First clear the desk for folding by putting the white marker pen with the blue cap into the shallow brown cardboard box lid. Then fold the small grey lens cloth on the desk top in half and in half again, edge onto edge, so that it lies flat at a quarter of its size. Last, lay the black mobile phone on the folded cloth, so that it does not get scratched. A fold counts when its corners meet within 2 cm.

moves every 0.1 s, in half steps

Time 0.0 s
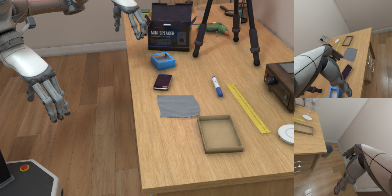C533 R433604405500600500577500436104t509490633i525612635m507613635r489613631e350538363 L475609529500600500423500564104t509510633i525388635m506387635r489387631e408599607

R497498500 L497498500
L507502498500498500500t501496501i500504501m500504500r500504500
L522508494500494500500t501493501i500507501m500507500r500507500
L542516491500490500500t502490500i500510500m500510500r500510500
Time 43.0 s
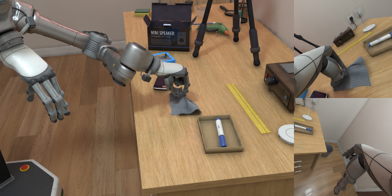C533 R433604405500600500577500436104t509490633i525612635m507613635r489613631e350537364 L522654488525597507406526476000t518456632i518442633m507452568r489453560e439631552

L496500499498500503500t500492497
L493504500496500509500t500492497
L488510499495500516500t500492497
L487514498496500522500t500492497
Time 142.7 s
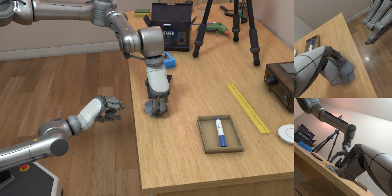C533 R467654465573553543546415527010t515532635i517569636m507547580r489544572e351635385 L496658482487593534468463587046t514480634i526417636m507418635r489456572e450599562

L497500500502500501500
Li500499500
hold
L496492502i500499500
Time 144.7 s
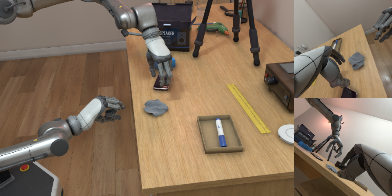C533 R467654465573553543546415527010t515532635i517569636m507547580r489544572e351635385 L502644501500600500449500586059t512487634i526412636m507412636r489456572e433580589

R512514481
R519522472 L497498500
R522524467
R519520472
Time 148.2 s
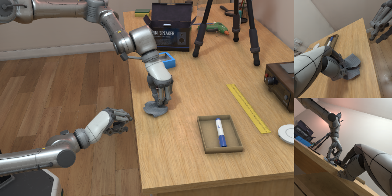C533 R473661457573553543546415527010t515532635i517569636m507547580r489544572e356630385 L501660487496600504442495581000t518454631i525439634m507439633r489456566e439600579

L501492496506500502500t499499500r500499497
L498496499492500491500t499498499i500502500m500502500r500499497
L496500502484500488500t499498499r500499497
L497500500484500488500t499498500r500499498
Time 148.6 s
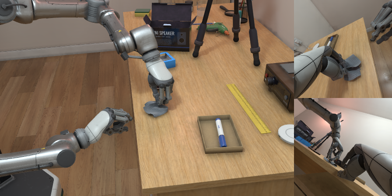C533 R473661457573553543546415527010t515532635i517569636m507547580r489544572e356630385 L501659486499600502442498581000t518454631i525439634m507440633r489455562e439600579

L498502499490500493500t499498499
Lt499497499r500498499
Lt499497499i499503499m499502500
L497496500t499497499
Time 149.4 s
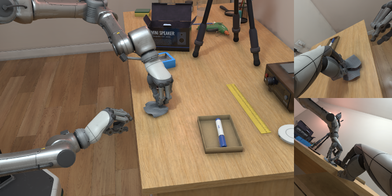C533 R473661457573553543546415527010t515532635i517569636m507547580r489544572e356630385 L502660486502600497442503581000t518454632i525440634m506441633r489453560e437601581

L498488499489500492500t500496499
L497484500484500488500t500496499
L498480499481500486500t500497499
L502478494480500487500t500497499
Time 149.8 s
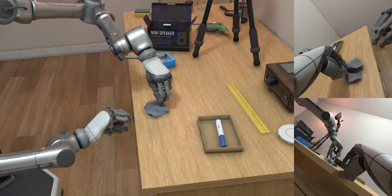C533 R473661457573553543546415527010t515532635i517569636m507547580r489544572e356630385 L502656485511598485443518580000t518454632i525439634m506441634r489453560e433603585

L503478490481500488500t500496499
L504482488486500489500t500496499
L504486491489500492500t500496499
Lt500496498m500502499
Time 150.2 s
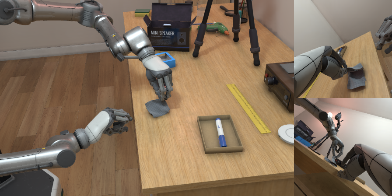C533 R473661457573553543546415527010t515532635i517569636m507547580r489544572e356630385 L504653483517596476445529578000t518453632i525439634m506441634r489453560e431607586

L498496499t500496498i500504499
Lt500496498
Lt500496499
Lt500496499
R500496503499500502500t501504500i500497500 L497496498t500496499
R510490513496502505500t501506500i500495500 L499496494503500502500t500496498
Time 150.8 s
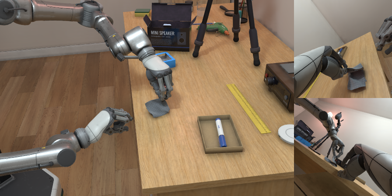C533 R473661457573553543546416527010t515532635i517569636m507547580r489544572e356629385 L504653482517595475445530578000t518453632i525440634m506441633r489453560e430607586

R521482526493506510500t501506500i500494500 L503494492509500504500t500496498
R533476537491508516500t501506500i501494500 L504492491514500508500t500496498
R538472543490508517500t501505500i501494500 L506492489514500511500t500496499
R537478540492506514500t501505500i501494500 L508490486516500512500t500496499
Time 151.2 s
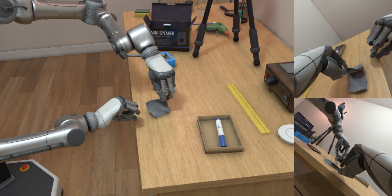C533 R481657465568564536557423530000t517541635i518561636m507547580r489544572e362626391 L506652481510598485443518580000t518454632i525440634m506442633r489453560e435603582

R538486536494506511500t501505500i501494500 L508490486517500510500t500496499
R537494530t501505500 L505492486516500509500t500496499
R534498528t500504498i500495498r500500499 L504492488513500510500t500496498
R526502522t501510497i501489496m500500497r500500497 L502492491510500507500t500496498
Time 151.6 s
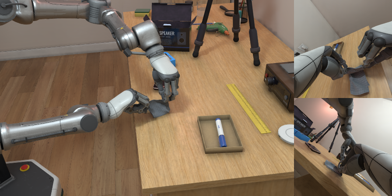C533 R490656472566567534560426530000t517544635i518557636m507547580r489544571e370620401 L507651478503600495442506581000t518454632i525440634m506441633r489453560e441600575

R516500515t501515495i502484494 L502494494508500503500t500496498
R505498506t502516495i503484494m500500496r500500497 Lt500495499
Rt502515494m500500497r500500497 Lt500495499
R497498500t502515494m500500497r500500497 Lt500495499
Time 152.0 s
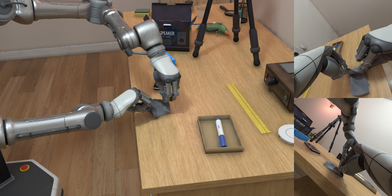C533 R491657473566567533560426530000t518545634i519556636m507547575r489544567e373618404 L507651478502600498442503581000t518453632i525440634m506441633r489453560e443600573

Rt501515495m500500497r500500497 L497496500t500496498
Rt502515495m500500497r500500497 Lt500496498
Rt501515495m500500497r500501497 Lt500496498
Rt501515495m500500497r500501497 Lt500495498
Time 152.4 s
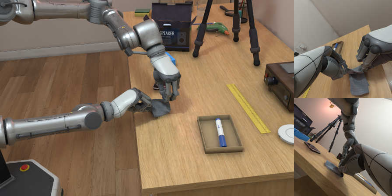C533 R492657473566567533560426530000t518545635i519556636m507547572r489545563e373618405 L507651478502600498442503581000t518454632i525440634m506441633r489453560e443600573

R494496501t501515494m500500497r500501497 Lt500495499m500502500
Rt501515494m500500497r500501498 Lt500495499
Rt502515494m500501498 Lt500495498
Rt501515495m500501498r500501499 Lt500495498i499504499m500503499
Rt501515495m500501499 Lt500495498
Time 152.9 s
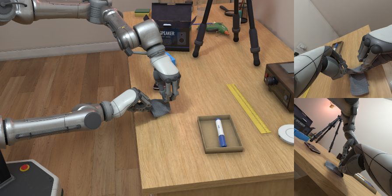C533 R491657473566567533560426530000t518545635i519556636m507548568r489546560e373618404 L507651478502600498442503581000t518454632i525440635m506442634r489453560e443600573

Rt501515495 Lt500495498
Rt502515494 Lt500495498
Rt502515494 Lt500494498
R492496501t502515494 Lt500494498
R479496502t501515494 Lt500494498
R472498507t501515494 Lt500494498
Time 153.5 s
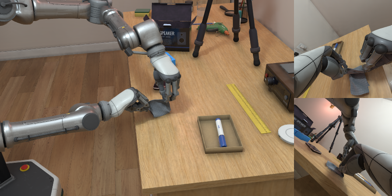C533 R489657473566567533560426530000t518545634i519556636m507549568r489546560e371620403 L508651478502600498442503581000t518454632i525441635m506442634r489453560e443600573

R482502524t501515495 Lt500494498
R498504536t501515495 Lt500494498
R514504535t501515495 Lt500494498
R524502525t502515494 Lt500494498
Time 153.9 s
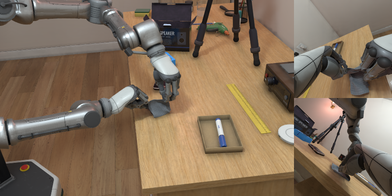C533 R490658480566567533560426530000t518545635i519556636m507549568r489546560e371622408 L508651478502600498442503581000t518454633i525440635m506442634r489453560e443600573

R524502518t501511496i501488496 Lt500494498
R518504513t501511496m500500501r500500501 Lt500494498
R508508509t501512496i501487495m500500502 Lt500494498
R502508504t501510497i501488496r500500502 Lt500494498
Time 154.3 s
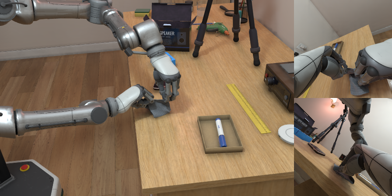C533 R494660482566567533560426530000t518545635i519556636m507548569r489546561e376617415 L507651478502600498442503581000t518454633i525440635m506442634r489453560e443600573

Rt502515494i502484493r500500501 Lt500494498
Rt502516494m500500499r499500500 Lt500494498
Rt502516494i503484494r500500499 Lt500494498
Rt502516494i503484494 Lt500494498
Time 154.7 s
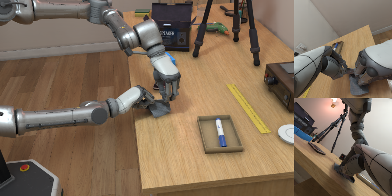C533 R494660482566567533560426530000t518545635i521556636m507548568r489546561e376617416 L507651478502600498442503581000t518454633i525440635m506442634r489453560e443600573

Rt502515494m500500499r500500499 L498498499502500501500t500494498
Rt502515494 L501498496505500504500t500494498
Rt501516494 L504498488510500507500t500494498
R496498499t502516494 L506498482514500511500t500494498
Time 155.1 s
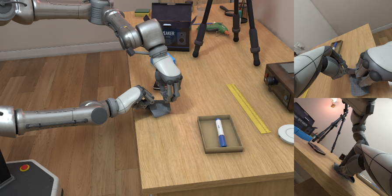C533 R494660482566567533560426530000t518545635i520555636m507548568r489546561e376617416 L508651477499600501442498581000t518454633i525440635m506442634r489453560e445600570

Rt502516494 L508500479518500513500t500494498
Rt502516494 L508500479520500513500t500494498i499504499
Rt502516494 L508500479522500514500t500494498
Rt502516494 L507502480520500513500t500494498
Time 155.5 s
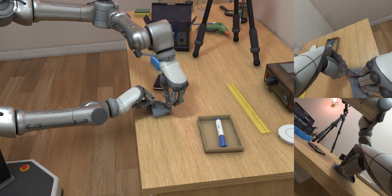C533 R494660482566567533560426530000t518545635i520555636m507548568r489546561e376617416 L510652473487598518444478580000t518454633i525440635m506442634r489453560e451599558

Rt502516494 L507504480519500512500t500494498m500503499
Rt502516494 L506506482517500510500t500494498i500505499
Rt502516494 L505504484516500509500t500494498
Rt502516494 L502504487511500506500t500493498
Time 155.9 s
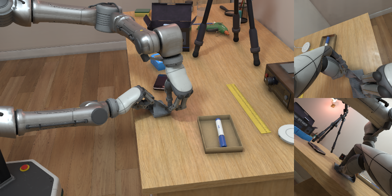C533 R494661482566567533560426530000t518545635i520555636m507548568r489546561e376617416 L512654470479593529446464576000t518454633i526441635m506442634r489453560e455599545

Rt502516494 L500500493508500503500t500493497m500503498
Rt502516494 L498498496t500492497m500504498
Rt502516494 Lt500492497i499505498
Rt502516494 L497498500t500492498
